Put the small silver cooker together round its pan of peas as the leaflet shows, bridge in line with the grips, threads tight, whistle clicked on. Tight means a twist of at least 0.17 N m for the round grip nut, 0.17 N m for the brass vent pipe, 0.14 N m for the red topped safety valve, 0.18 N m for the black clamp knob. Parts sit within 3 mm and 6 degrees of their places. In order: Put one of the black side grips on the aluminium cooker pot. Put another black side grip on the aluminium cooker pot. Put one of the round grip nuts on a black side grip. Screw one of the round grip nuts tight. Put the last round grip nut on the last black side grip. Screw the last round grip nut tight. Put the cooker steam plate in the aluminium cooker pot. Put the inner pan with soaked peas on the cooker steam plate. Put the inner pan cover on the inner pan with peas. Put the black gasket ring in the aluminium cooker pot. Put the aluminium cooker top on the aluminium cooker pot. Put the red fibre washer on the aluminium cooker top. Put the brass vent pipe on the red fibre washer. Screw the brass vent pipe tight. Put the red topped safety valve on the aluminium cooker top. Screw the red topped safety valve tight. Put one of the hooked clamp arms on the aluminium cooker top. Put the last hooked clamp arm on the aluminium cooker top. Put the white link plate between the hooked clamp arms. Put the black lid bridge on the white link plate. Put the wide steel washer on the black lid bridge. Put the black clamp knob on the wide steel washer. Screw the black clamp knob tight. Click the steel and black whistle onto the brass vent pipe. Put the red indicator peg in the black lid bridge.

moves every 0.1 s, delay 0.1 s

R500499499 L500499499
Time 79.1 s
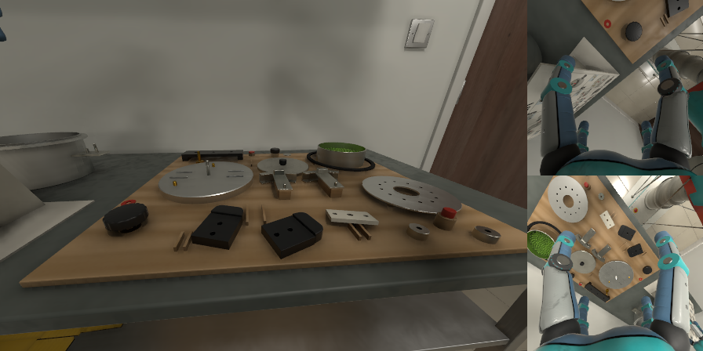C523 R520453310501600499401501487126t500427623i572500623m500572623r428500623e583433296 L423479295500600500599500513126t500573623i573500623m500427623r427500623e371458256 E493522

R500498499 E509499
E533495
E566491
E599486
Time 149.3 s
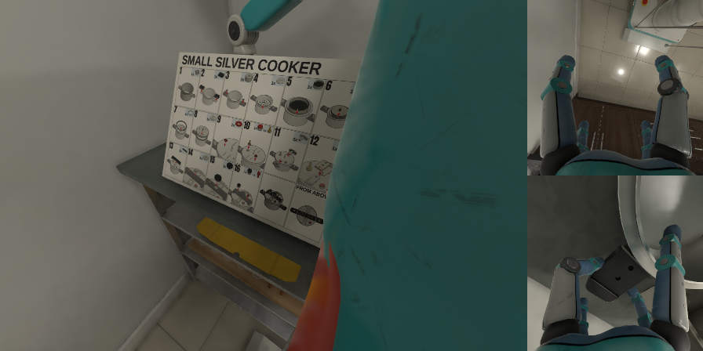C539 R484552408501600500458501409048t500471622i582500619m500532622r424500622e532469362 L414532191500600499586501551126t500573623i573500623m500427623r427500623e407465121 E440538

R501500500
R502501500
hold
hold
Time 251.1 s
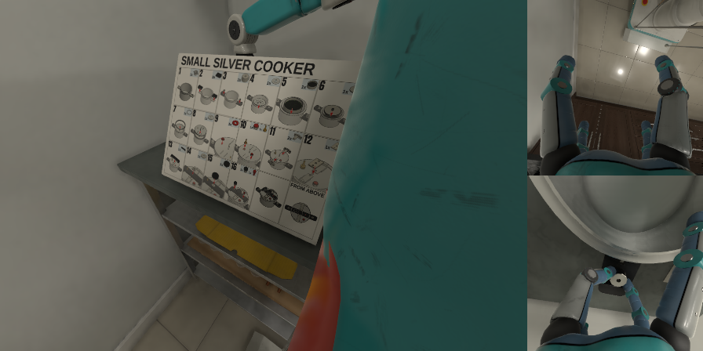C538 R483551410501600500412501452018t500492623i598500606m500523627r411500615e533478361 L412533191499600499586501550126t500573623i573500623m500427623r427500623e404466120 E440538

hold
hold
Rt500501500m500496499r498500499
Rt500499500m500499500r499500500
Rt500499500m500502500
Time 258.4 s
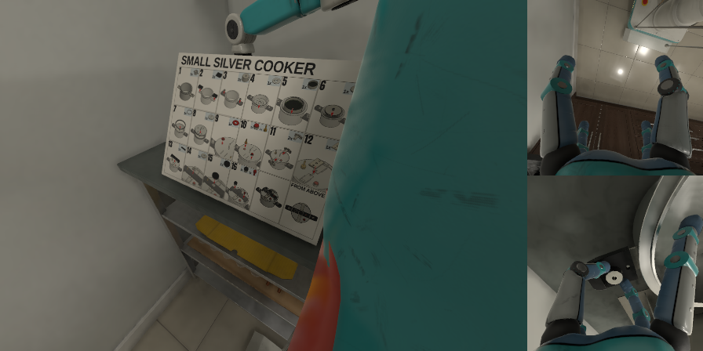C538 R482551408501600501487501401024t500482623i594500610m500518623r405500610e533478361 L412533191500600499586501550126t500573623i573500623m500427623r427500623e404466120 E440538

Rt500504500m500495500
Rt500501500m500498499
Rt500506497i501500499m500490495r501500501
Rt500512493i498500501m500482489r504500503
Rt500515491i496500504m500477486r507500505
R501498500500510500500i495500504
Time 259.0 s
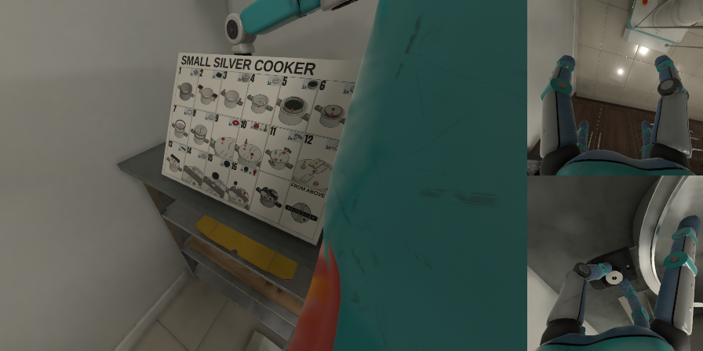C538 R482551408501600501487501401018t500484623i593500611m500516623r405500610e533478361 L412533191500600499586501550126t500573623i573500623m500427623r427500623e404466120 E440538

R501498500500527500500t500514492i495500503r505500504
R500498500501540500500i496500503r506500504
R500498500501544500500i496500503
R500498500500534501500i495500503r506500504
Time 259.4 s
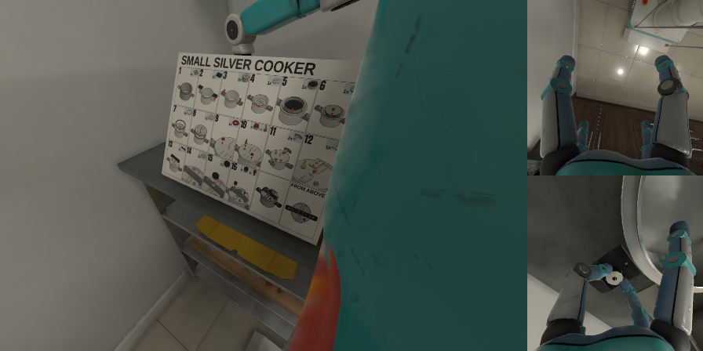C538 R482551408502600501447502416017t500485622i587500616m500515623r413500616e533479361 L412533191500600499586501550126t500573623i573500623m500427623r427500623e404466120 E440538

R500498500500517501500i498500501r506500503
Rr506500503
Ri498500501r506500503
Ri496500502r505500503
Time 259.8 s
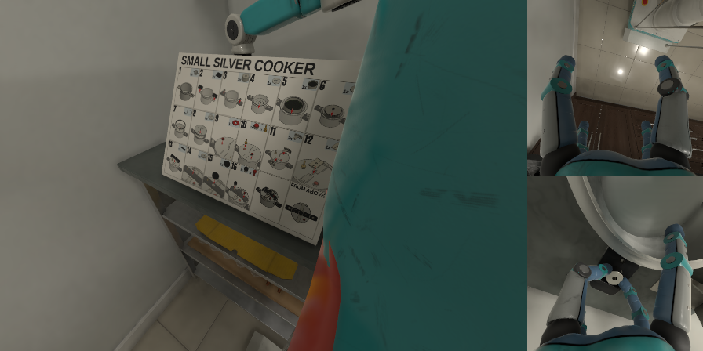C538 R482551409501600501428501430017t500485622i584500618m500515623r420500620e533479361 L412533191500600499586501550126t500573623i573500623m500427623r427500623e404466120 E440538

Rt500507496i498500501m500488494r501500501
Rt500501500i502500499m500499500r498500499
Rt500499500m500501500r497500498
Rt500498500i502500499m500503500
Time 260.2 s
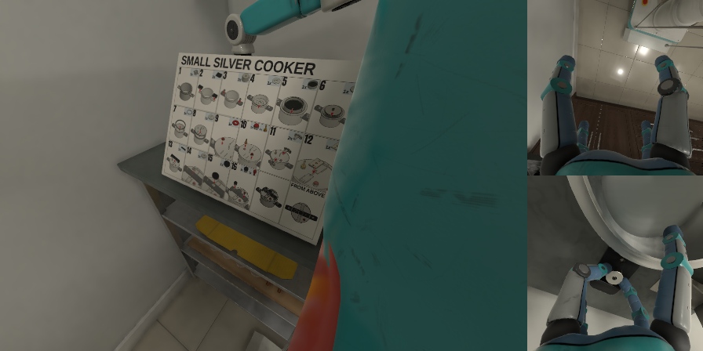C538 R482551409501600501429501430019t500484623i582500619m500516623r422500621e533479361 L412533191500600499586501550126t500573623i573500623m500427623r427500623e404466120 E440538

Rt500496499m500503499
Rt500495500i503500498m500505500r495500497
R501498500i508500494r489500494
Rt500497501i509500494r488500492
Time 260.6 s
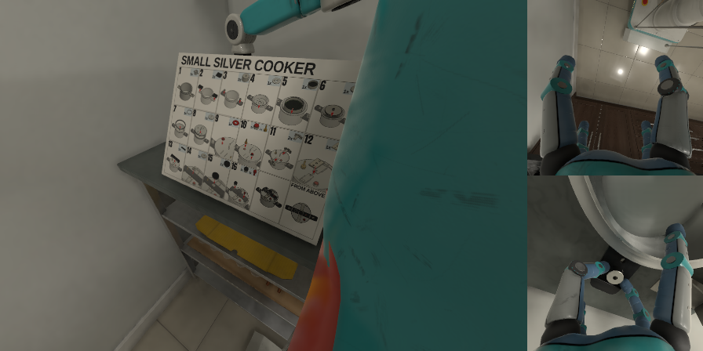C538 R482551409501600501429501430027t500480622i585500617m500520623r418500618e533479361 L412533191500600499586501550126t500573623i573500623m500427623r427500623e404466120 E440538

R500498500500496500500i509500493r489500493
R499498500500488500500i506500495e497497500
R499498500500479500500i504500496
R501499500500472500500r497500497
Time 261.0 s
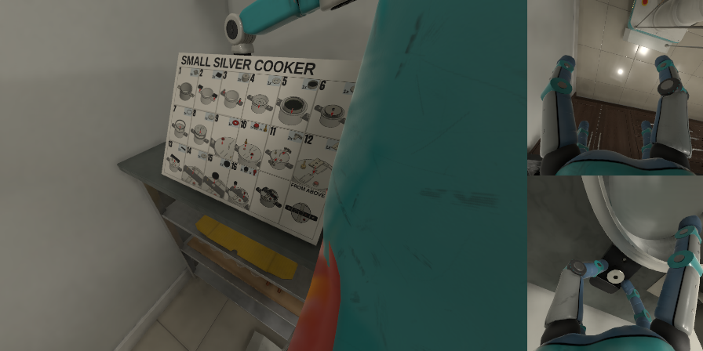C538 R481551409501600501438501422031t500478623i594500610m500522623r407500611e532478360 L412533191500600499586501550126t500573623i573500623m500427623r427500623e404466120 E440538

R501499499500468499500
R501499499500467499500r498500498
R500498499500474500500
R501499500500487500500
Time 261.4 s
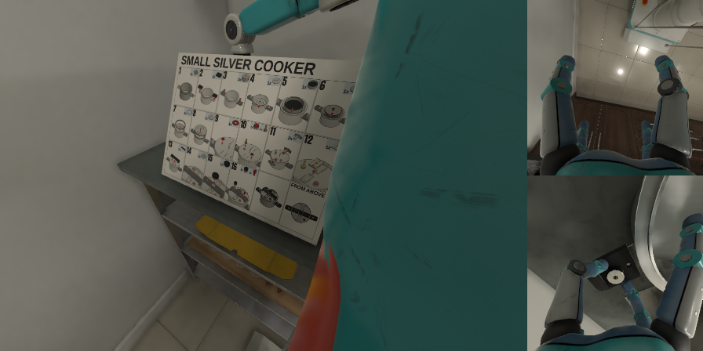C538 R481551409501600501480501402031t500478623i596500609m500522623r404500609e532479360 L412533191500600499586501550126t500573623i573500623m500427623r427500623e404466120 E440538

R501498500
hold
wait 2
Rt500504500m500496500
Rt500505500m500495500
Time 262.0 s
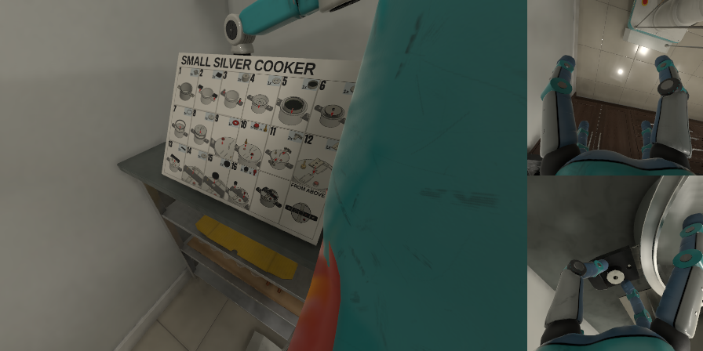C538 R481551409501600501486502401031t500478623i596500608m500522623r404500608e532479360 L412533191500600499586501550126t500573623i573500623m500427623r427500623e404466120 E440538

Rt500505500m500495500
Rt500505500m500495500
Rt500505500m500495500
Rt500503500m500499500
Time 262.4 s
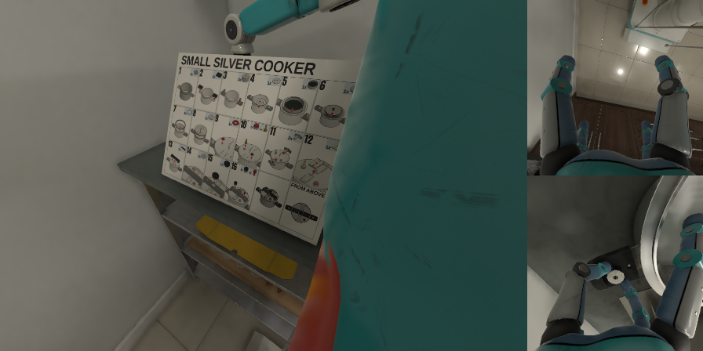C538 R481551409501600501486502401021t500483623i596500608m500518624r404500608e532479360 L412533191500600499586501550126t500573623i573500623m500427623r427500623e404466120 E440538

Rt500506497m500491495r501500501
Rt500511493i498500502m500482490r504500503
R501499499500503500500t500515490i496500503m500476485r505500504
R501499499500519501500i495500504m500477486r505500504
R500498500500535501500t500515492i495500504m500478487r505500504
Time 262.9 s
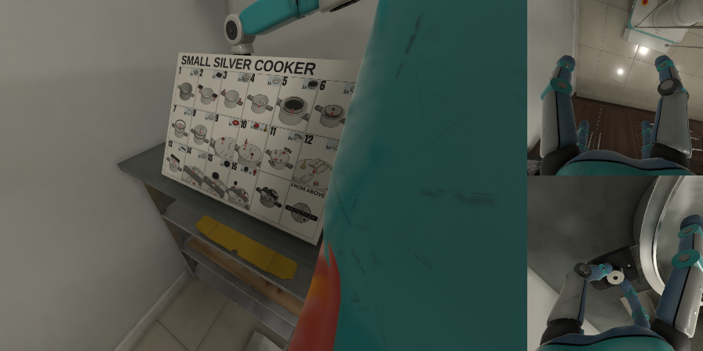C538 R482551409501600501481502402017t500485622i593500610m500516622r407500611e532479360 L412533191500600499586501550126t500573623i573500623m500427623r427500623e404466120 E440538

R500498500500542500500i495500504r505500504e498497499
R500498500500541500500i495500504r506500504
R500498500500526500500i494500504r506500504
R500498500500509500500i494500504r506500504
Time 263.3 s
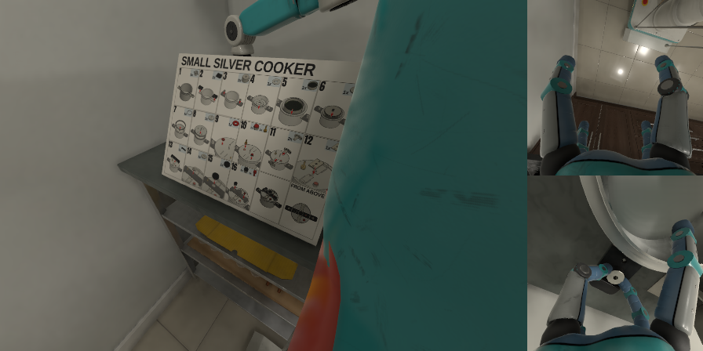C538 R481552409501600501430501429017t500485623i588500615m500516622r413500616e532479360 L412534191500600499586501550126t500573623i573500623m500427623r427500623e404466120 E440538

Ri494500503r506500503
Ri494500503r506500503
Rt500511494i496500502m500483491r504500502
Rt500504498i501500500m500494497r498500499
Rt500499500i504500498m500501500r496500498
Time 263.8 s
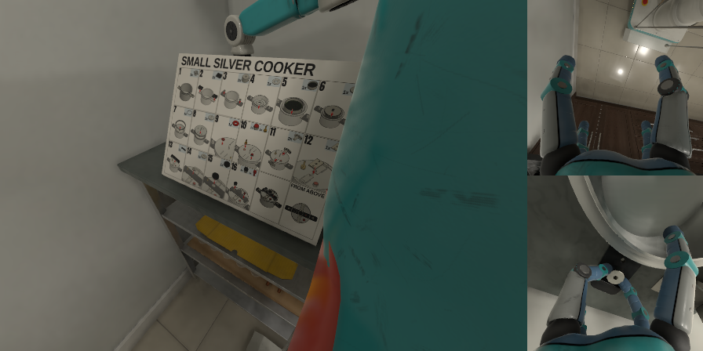C538 R481552409502600501428502431018t500485623i580500619m500516622r421500620e532479360 L412534191500600499586501550126t500573623i573500623m500427623r427500623e404466120 E440538

Rt500498500m500502500
Rt500497500m500503500
Rt500496500m500504500
Rt500495500i506500496m500504500r493500496
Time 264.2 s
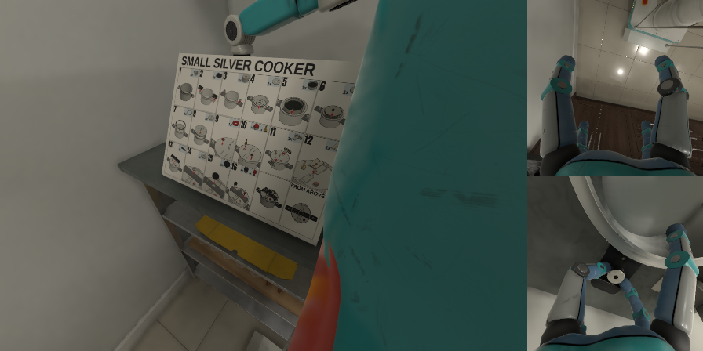C538 R481551409501600501428501431023t500482623i584500617m500518623r417500618e532479360 L412534191500600499586501550126t500573623i573500623m500427623r427500623e404466120 E440538

Ri508500495r491500494
Ri508500495m500502500r490500493
Ri507500495r493500494
R501498500500499500500i504500496r495500496
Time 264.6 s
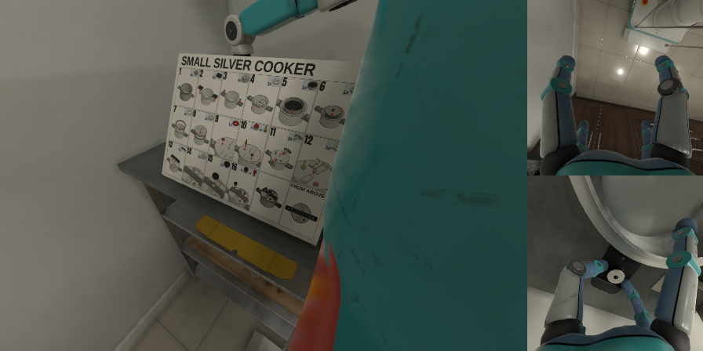C538 R481551409501600501428501431031t500478623i592500612m500522623r408500612e532479360 L412534191500600499586501550126t500573623i573500623m500427623r427500623e404466120 E440538

R501498500500493500500i503500497
R501499499500485500500r498500498
R501499499500477500500i503500497
R501498499500471500500
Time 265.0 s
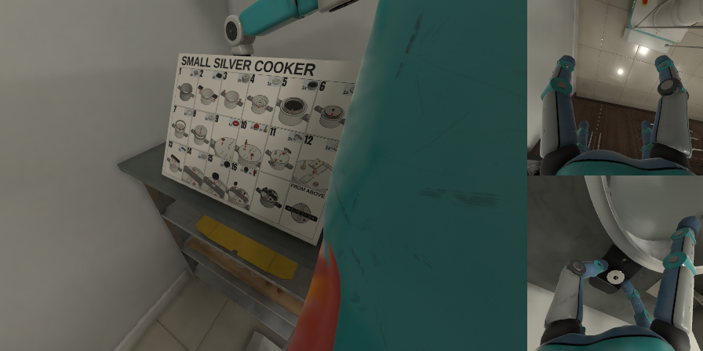C538 R481552409501600501440501420032t500478623i593500611m500522623r405500609e532479360 L412534191500600499586501550126t500573623i573500623m500427623r427500623e404466120 E440538

R501498499500468500500
R501498500500471500500r498500498
R500498500500482500500r498500498
Rr498500498
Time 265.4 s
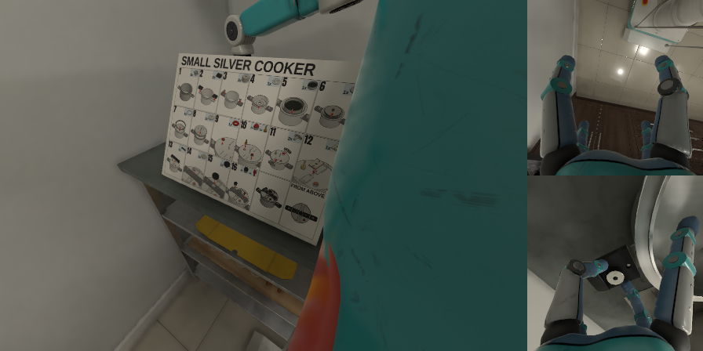C538 R482552409501600501478501402032t500478623i593500611m500522623r407500612e532479360 L412534191500600499586501550126t500573623i573500623m500427623r427500623e404466120 E440538

R501498499500499500500r498500498
Rr498500498
R501498500r496500496
hold
Rt500504500i503500497m500497500
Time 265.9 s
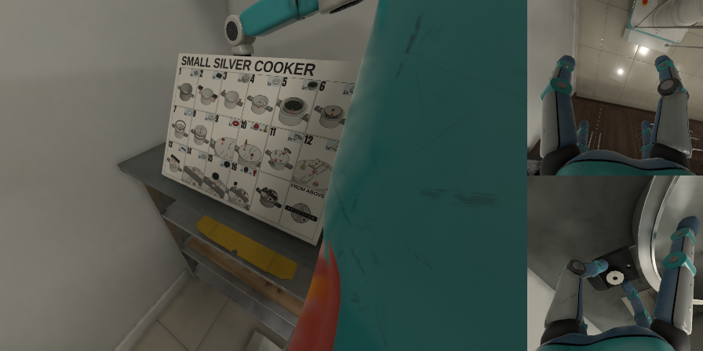C538 R482552409501600501481501402032t500478623i593500611m500522623r409500613e532479360 L412534191500600499586501550126t500573623i573500623m500427623r427500623e404466120 E440538

Rm500496500
Rt500504500m500496500
Rt500504500m500496500
Rt500504500m500496500
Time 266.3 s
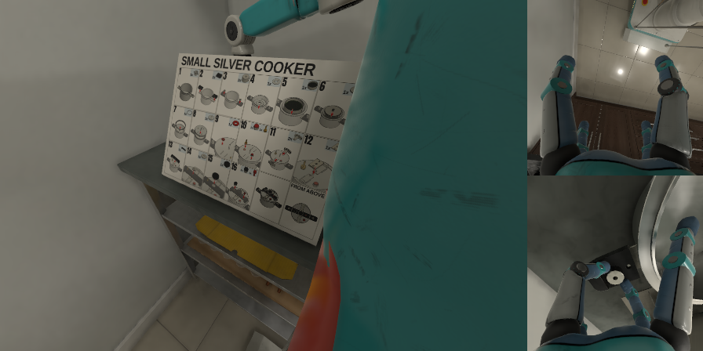C538 R482552409501600501481501402024t500482623i593500612m500519623r408500612e532479360 L412534191500600499586501550126t500573623i573500623m500427623r427500623e404466120 E440538

Rt500504500m500495500
Rt500503499m500495498
Rt500509495i501500499m500487493r498500498
Rt500514491i498500501m500479487r501500501
Rt500515491i496500503m500478487r503500503
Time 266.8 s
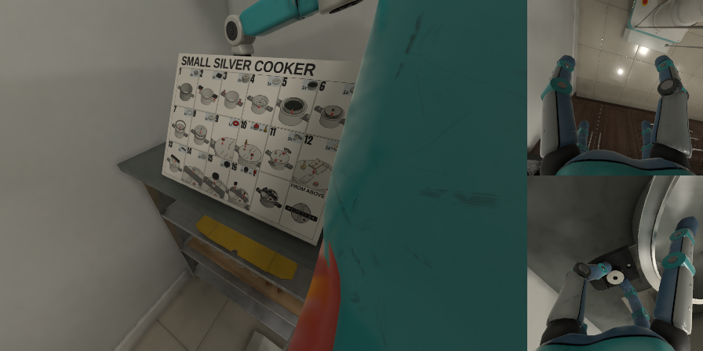C538 R481552409501600501481501402020t500484623i592500612m500517623r408500613e532479360 L412534191500600499586501550126t500573623i573500623m500427623r427500623e404466120 E440538

R501498500500503500500t500515492i496500503r504500503
R501497499500519500500i497500502r504500503
R500497499500535501500r504500503e500495501
R501497499501542501500
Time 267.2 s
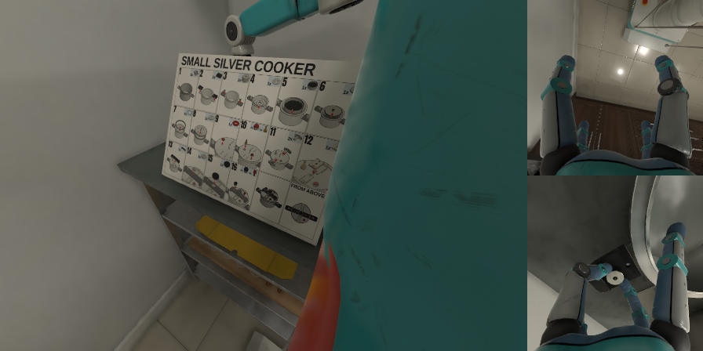C538 R481552409501600501463501407018t500485622i584500618m500516622r413500616e532480360 L412534191500600499586501550126t500573623i573500623m500427623r427500623e404466120 E440538

R501497499501541500500
R501497500500526500500
R501497500i502500499
R501497500500502500500
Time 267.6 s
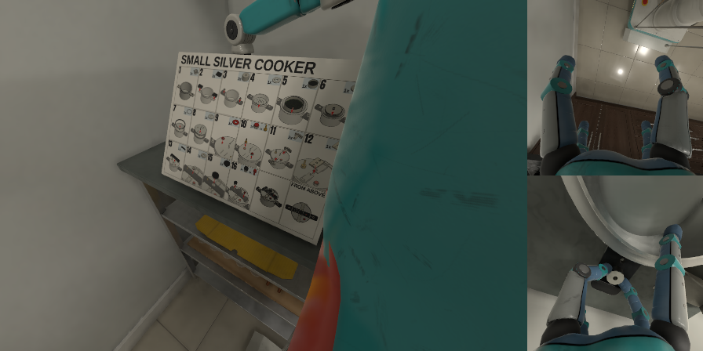C538 R483550409501600501425502434018t500485622i583500619m500516622r415500618e534476362 L414531191500600499586501551126t500573623i573500623m500427623r427500623e406464120 E440538

hold
hold
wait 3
R501496499
hold
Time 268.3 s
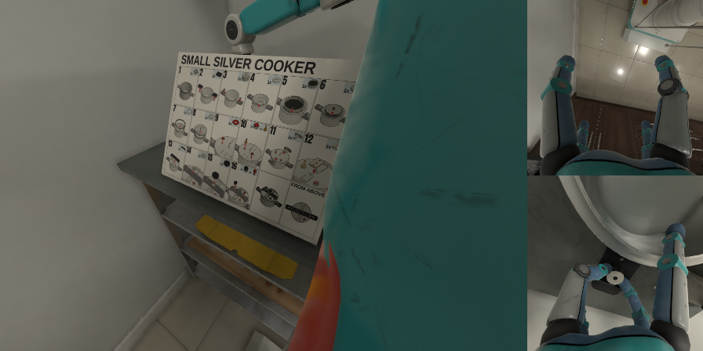C538 R483550410502600501425502434018t500485622i584500618m500516622r415500618e534476362 L414531191500600499586501551126t500573623i573500623m500427623r427500623e406464121 E440538

hold
Rt500511494m500484491
Rt500504498m500494497
Rt500499500m500501500
Rt500498500m500502500
Rt500497500m500503500
Rt500497500m500503500
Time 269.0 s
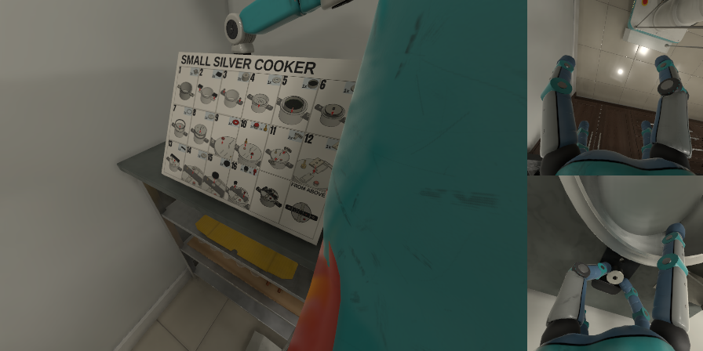C538 R483549409501600501425502434022t500483623i584500618m500518623r415500618e534476362 L414531191500600499586501551126t500573623i573500623m500427623r427500623e406464120 E440538

Rt500497500
Rt500497500i505500496m500502500r495500496
Ri508500494m500502500
Ri506500495r491500493
R501498500500498500500t500499500i505500496r491500493
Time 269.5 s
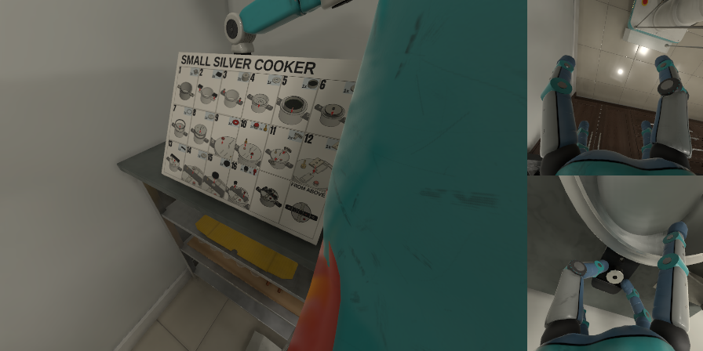C538 R481551409501600501424502435030t500478623i587500616m500521623r414500617e533477361 L412533191500600499586501550126t500573623i573500623m500427623r427500623e404466120 E440538

R500499500500492500500i508500493m500501500
R500499500500484500500r495500495
R500499499500472500500r497500497
R501498499500462500500i505500496
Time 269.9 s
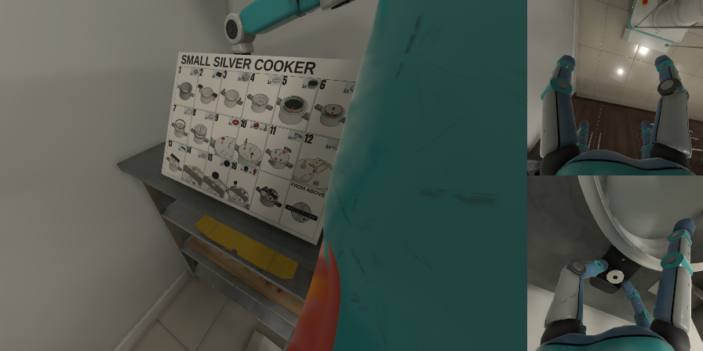C538 R481551409501600501443502418032t500478623i592500612m500522623r406500611e533478361 L412533191500600499586501550126t500573623i573500623m500427623r427500623e404466120 E440538

R501498500500459500500i504500496r498500498
R501498500500461500500i502500498r498500498
R500499500500475500500i503500497
Rr498500498
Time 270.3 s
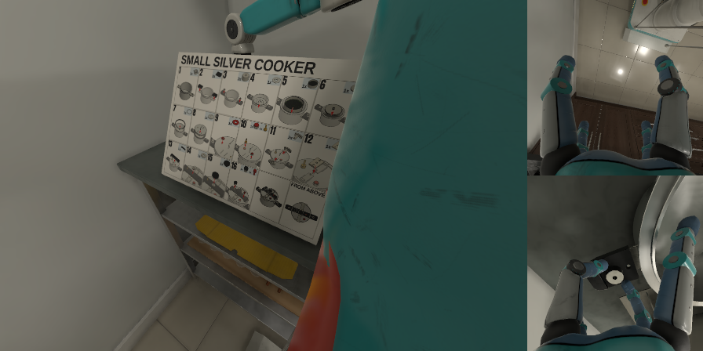C538 R482551409501600501489501401032t500478623i593500612m500522623r407500612e533479361 L412533191500600499586501550126t500573623i573500623m500427623r427500623e404466120 E440538

Ri503500497r498500498
R501498499i503500497r498500498
Rr498500498e499496500
Rr498500498
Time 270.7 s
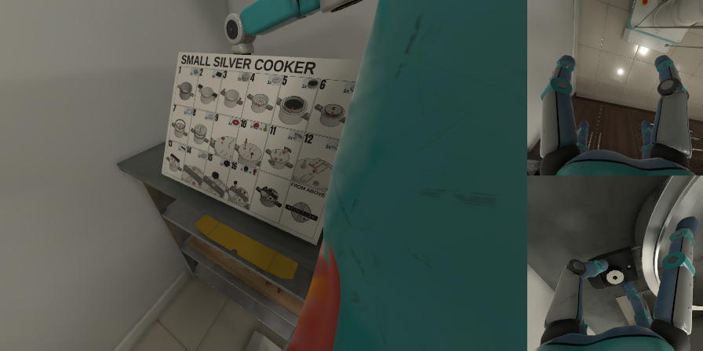C538 R482551408501600501492501400032t500478623i592500612m500522623r409500613e533479361 L412533191500600499586501550126t500573623i573500623m500427623r427500623e404466120 E440538

hold
hold
Rr496500497
hold
hold
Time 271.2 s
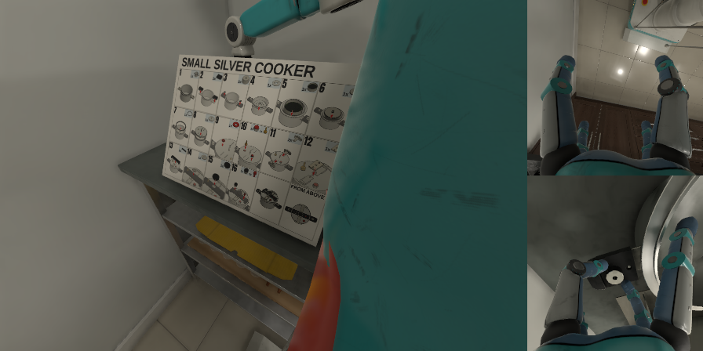C538 R484549410501600501492502400032t500478623i592500612m500522623r410500614e535476363 L415531193500600499586501551126t500573623i573500623m500427623r427500623e407463122 E440538

R500499500r497500497
Rr497500497
Rr497500497
R501498499
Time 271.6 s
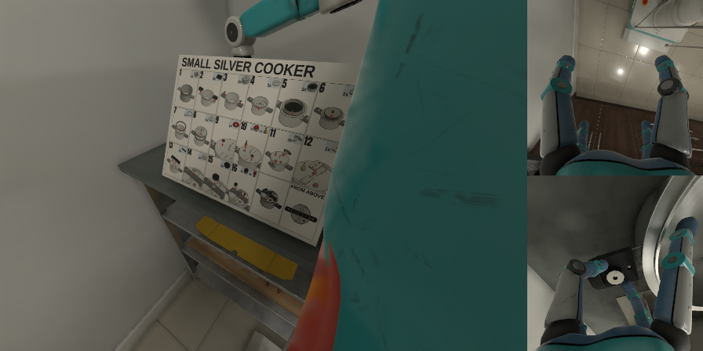C538 R484549411501600501492502400032t500478623i592500612m500522623r407500612e535476363 L415531193500600499586501550126t500573623i573500623m500427623r427500623e407463122 E440538

Rt500504500m500496500
hold
Rt500504500m500496500
Rt500504500m500496500
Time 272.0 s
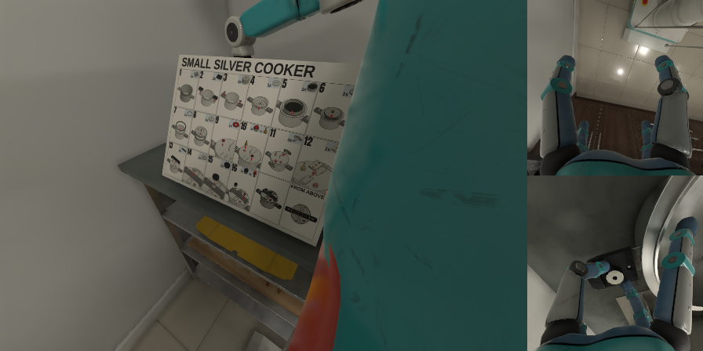C538 R484549410501600502492502400026t500481623i592500612m500520623r407500611e535476363 L415531193500600499586501550126t500573623i573500623m500427623r427500623e407463122 E440538

Rt500504500m500496500
Rt500501500m500496500
Rm500499500
Rt500507497i503500497m500491496r498500498
Rt500513493i501500500m500483490r501500500
Rt500517491i498500502m500478487r503500503
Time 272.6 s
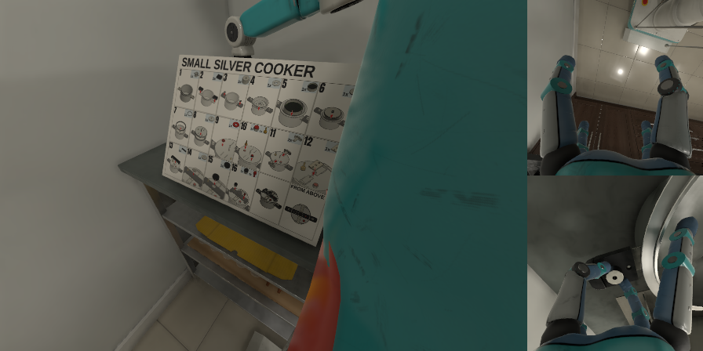C538 R484549410501600501492502400021t500483623i592500612m500517623r407500611e535476363 L415531193500600499586501551126t500573623i573500623m500427623r427500623e407463122 E440538

R500498500500508500500i496500503r504500503
R500497500500522500500i495500504r504500503
R500497499500532500500i495500504r504500503
R500497499500535500500i495500503r504500503
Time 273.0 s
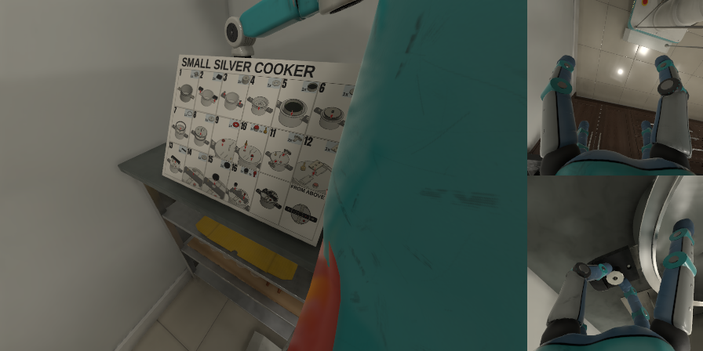C538 R484549411501600501477501403018t500485622i589500615m500515622r412500615e535476362 L415531193500600499586501551126t500573623i573500623m500427623r427500623e407463122 E440538

R500497500500535501500i497500502
R500497500500536501500
R500497500500528500500i497500502
R500497500500513500500
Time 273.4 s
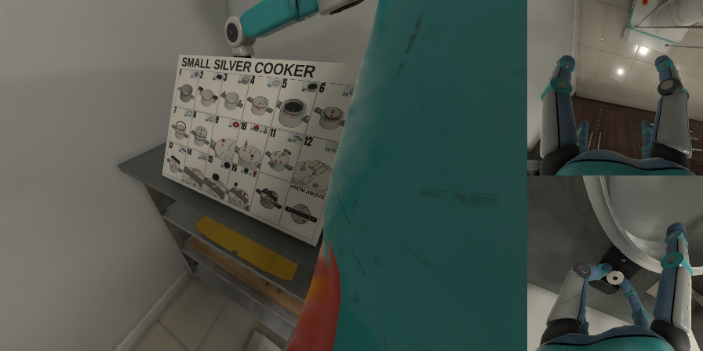C538 R484549411501600500431501428018t500485622i585500617m500515622r415500618e535477362 L415531192500600499586501550126t500573623i573500623m500427623r427500623e407463122 E440538

hold
hold
Rt500511494m500484491
Rt500504498i501500500m500494497
Rt500499500m500501500
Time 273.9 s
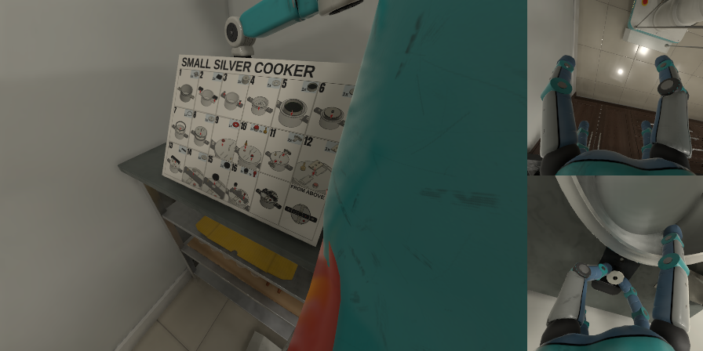C538 R484549411501600500423501436018t500484622i582500619m500516622r416500618e535477362 L415531193500600499586501550126t500573623i573500623m500427623r427500623e407463122 E440538

Rt500498500m500502500
Rt500497500m500503500
Rt500497500m500504500
Rt500497500i502500499m500503500
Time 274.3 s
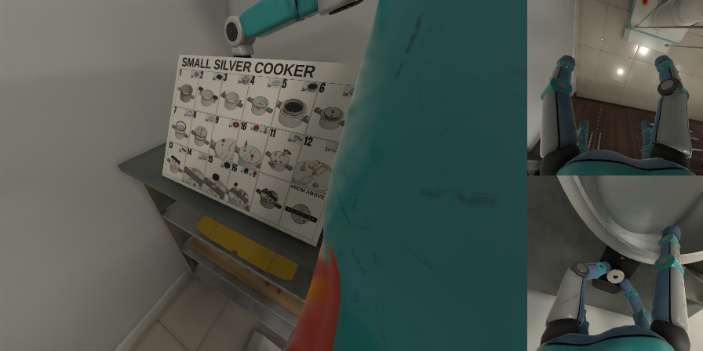C538 R483549411501600500423501436024t500481623i581500620m500518623r416500618e535476362 L415531193500600499586501550126t500573623i573500623m500427623r427500623e407463122 E440538

Ri507500495m500503500r495500496
Rt500498500i511500492r492500494
Rm500502500r494500495
hold
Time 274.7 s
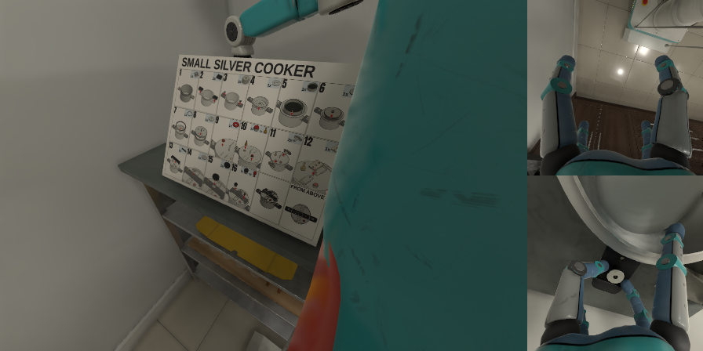C538 R484549411501600500423501436030t500479623i586500617m500521623r413500616e535476362 L415531193500600499586501551126t500573623i573500623m500427623r427500623e407463122 E440538

R500498499500493500500t500499500r492500493
R500498499500483500500i504500497r491500493e500497500
R501498499500471500500
R501498500500462500500
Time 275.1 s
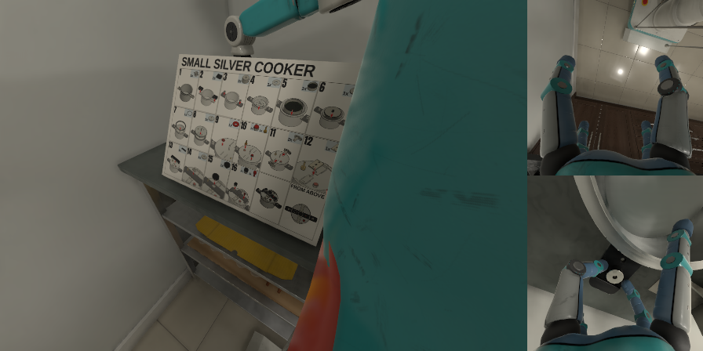C538 R481552409501600501435501424032t500478623i590500614m500522623r407500612e532479360 L412534191500600499586501550126t500573623i573500623m500427623r427500623e404466120 E440538

R501498500500457500500i503500497r498500498
R501499500500459500500i503500497
R500498500500475500500i503500497
R500498500500491500500
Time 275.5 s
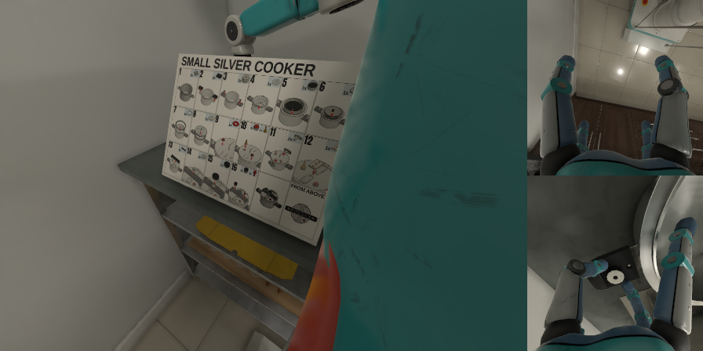C538 R481552409501600501489501401032t500477623i591500613m500522623r404500609e532480360 L412534191500600499586501550126t500573623i573500623m500427623r427500623e404466120 E440538

hold
hold
Rt500503500i505500496m500497500
Rt500504500m500496500
Rt500504500
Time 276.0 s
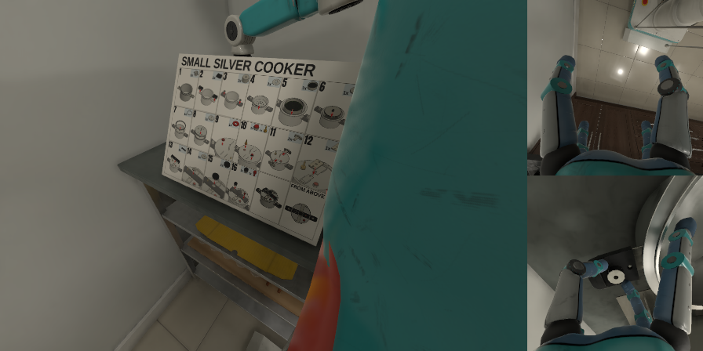C538 R481552409501600501492501400031t500478623i592500612m500522623r404500609e532480360 L412534191500600499586501550126t500573623i573500623m500427623r427500623e404466120 E440538

Rt500504500m500496500
Rt500504500m500496500
Rt500504500m500496500
Rt500504500m500501500
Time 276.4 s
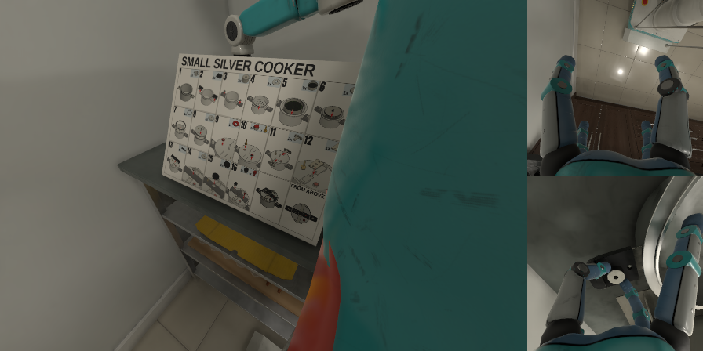C538 R481552409501600501492501400022t500483623i596500609m500518623r404500609e532480360 L412534191500600499586501550126t500573623i573500623m500427623r427500623e404466120 E440538

Rt500503498m500494497
Rt500509495i498500502m500486493r504500503
Rt500514492i495500504m500477488r505500504
R501498499500503500500t500514492i493500506m500478487r505500504
R501498500501515500500m500478488r505500504
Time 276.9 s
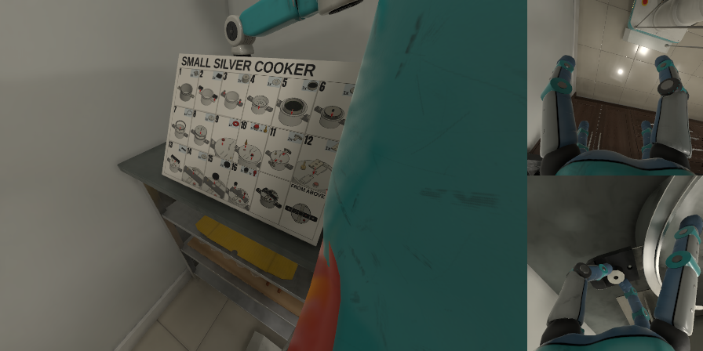C538 R481552409501600501491501400018t500485622i593500611m500516622r407500611e532480360 L412534191500600499586501550126t500573623i573500623m500427623r427500623e404466120 E440538

R501498500501528500500t500514492i495500504m500479488r505500504e499496501
R501498500500535500500i495500504r506500504
R501497500500536500500r506500504
R501498500500535500500i497500502r506500504
